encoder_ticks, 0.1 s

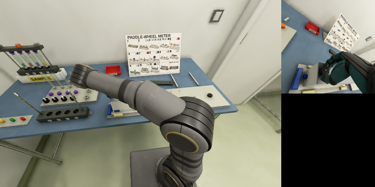R joints -35 7 18 91 -38 81 91, 389 248 139, -1 1 -100, 84 -54 -2, 22, tips 10 22 104, 20 57 105, 5 55 105. Torso joints 407. Base. Head -7 47. Camera 18 149 529, 68 -8 -73, -12 -99 0
1654,2126,2252,3080,1610,2975,3078,22,10,22,104,20,57,105,5,55,105,407,0,0,2048,1970,2584

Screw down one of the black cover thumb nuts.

1569,2279,2185,2883,1623,3219,3345,7,16,40,99,19,48,103,5,48,102,408,0,0,2048,1971,2584
